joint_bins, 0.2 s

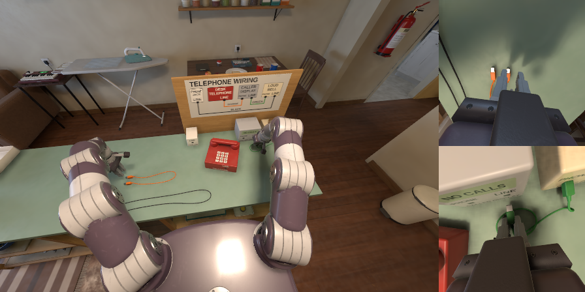R joints 18 56 17 67 26 17 -41, 625 -344 39, 42 -1 -91, -2 -100 0, 14. L joints 32 50 35 40 0 55 54, 506 471 59, 0 0 -100, 100 -7 0, 22. Torso joints 706. Base. Camera 21 -10 778, 64 -9 -77, -14 -99 0

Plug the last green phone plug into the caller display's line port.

128 129 128 127 128 128 128 0 128 128 128 128 128 128 128 59 128 128 128 128
